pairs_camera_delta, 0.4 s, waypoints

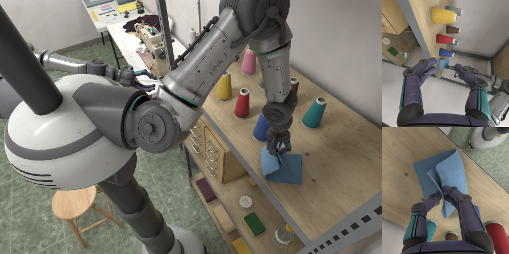R 237 68 621, 23 67 71, -90 -13 42, 0, tips 0 -8 96, 8 0 98, -8 2 97. L -124 -145 735, 97 16 18, 24 -63 -74, 25, tips 0 19 96, 8 -18 97, -8 -18 97. Camera 613, -8 -64 -77

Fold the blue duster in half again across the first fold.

R: position x=+31 y=+17 z=+2 rotation rx=+5.9 ry=-12.9 rz=+8.7 thumb thumb_x=+0 thumb_y=+33 thumb_z=-30 index index_x=+0 index_y=-28 index_z=-24 middle middle_x=+0 middle_y=-26 middle_z=-21 | L: position x=+0 y=+1 z=+0 grip=+1 index index_x=+0 index_y=+0 index_z=+0 middle middle_x=+0 middle_y=+0 middle_z=+0
